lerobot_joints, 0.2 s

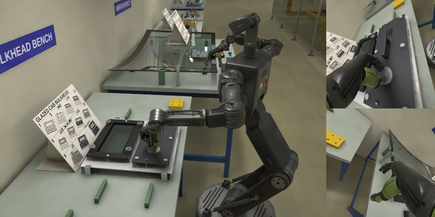R joints 84 99 -70 123 89 -65 16, 377 -397 198, 0 0 -100, 98 18 0, 81, tips 15 -1 125, 24 94 126, 7 95 125, -10 40 66, -21 40 59. L joints 92 117 -98 96 122 -65 -66, 254 559 91, 0 0 -100, -81 59 0, 22, tips 15 -28 124, 24 -65 125, 6 -65 125, -10 -40 66, -21 -39 60. Torso joints 427. Base. Camera -416 1529 846, 48 -76 -43, -85 -53 -1
{"right_j1.pos": 84.1, "right_j2.pos": 99.0, "right_j3.pos": -70.5, "right_j4.pos": 123.4, "right_j5.pos": 88.5, "right_j6.pos": -65.0, "right_j7.pos": 16.3, "right_grip.pos": 84, "right_thumb_x.pos": 15.2, "right_thumb_y.pos": -1.2, "right_thumb_z.pos": 124.6, "right_index_x.pos": 23.7, "right_index_y.pos": 94.4, "right_index_z.pos": 126.0, "right_middle_x.pos": 6.6, "right_middle_y.pos": 94.6, "right_middle_z.pos": 125.5, "right_ring_x.pos": -10.2, "right_ring_y.pos": 39.9, "right_ring_z.pos": 66.3, "right_little_x.pos": -21.1, "right_little_y.pos": 39.5, "right_little_z.pos": 59.2, "left_j1.pos": 92.0, "left_j2.pos": 117.1, "left_j3.pos": -98.1, "left_j4.pos": 96.3, "left_j5.pos": 121.9, "left_j6.pos": -65.4, "left_j7.pos": -65.9, "left_grip.pos": 23, "left_thumb_x.pos": 15.1, "left_thumb_y.pos": -28.0, "left_thumb_z.pos": 124.2, "left_index_x.pos": 23.5, "left_index_y.pos": -65.2, "left_index_z.pos": 125.4, "left_middle_x.pos": 5.9, "left_middle_y.pos": -65.4, "left_middle_z.pos": 125.4, "left_ring_x.pos": -9.6, "left_ring_y.pos": -39.9, "left_ring_z.pos": 65.8, "left_little_x.pos": -21.3, "left_little_y.pos": -39.0, "left_little_z.pos": 60.0, "t1.pos": 426.6, "forward.pos": 0.0, "left.pos": 0.0, "turn_left.pos": 0.0}

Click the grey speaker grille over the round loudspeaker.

{"right_j1.pos": 84.1, "right_j2.pos": 99.0, "right_j3.pos": -70.4, "right_j4.pos": 123.4, "right_j5.pos": 88.5, "right_j6.pos": -65.0, "right_j7.pos": 16.3, "right_grip.pos": 84, "right_thumb_x.pos": 15.4, "right_thumb_y.pos": -1.8, "right_thumb_z.pos": 124.6, "right_index_x.pos": 23.7, "right_index_y.pos": 94.4, "right_index_z.pos": 126.0, "right_middle_x.pos": 6.6, "right_middle_y.pos": 94.4, "right_middle_z.pos": 125.5, "right_ring_x.pos": -10.3, "right_ring_y.pos": 39.9, "right_ring_z.pos": 66.2, "right_little_x.pos": -20.9, "right_little_y.pos": 39.5, "right_little_z.pos": 59.2, "left_j1.pos": 91.9, "left_j2.pos": 117.4, "left_j3.pos": -97.1, "left_j4.pos": 96.5, "left_j5.pos": 121.9, "left_j6.pos": -66.1, "left_j7.pos": -65.6, "left_grip.pos": 84, "left_thumb_x.pos": 15.1, "left_thumb_y.pos": 9.4, "left_thumb_z.pos": 122.7, "left_index_x.pos": 24.5, "left_index_y.pos": -101.2, "left_index_z.pos": 123.4, "left_middle_x.pos": 5.9, "left_middle_y.pos": -91.8, "left_middle_z.pos": 125.9, "left_ring_x.pos": -9.7, "left_ring_y.pos": -40.0, "left_ring_z.pos": 65.7, "left_little_x.pos": -21.1, "left_little_y.pos": -39.2, "left_little_z.pos": 60.2, "t1.pos": 426.6, "forward.pos": 0.0, "left.pos": 0.0, "turn_left.pos": 0.0}
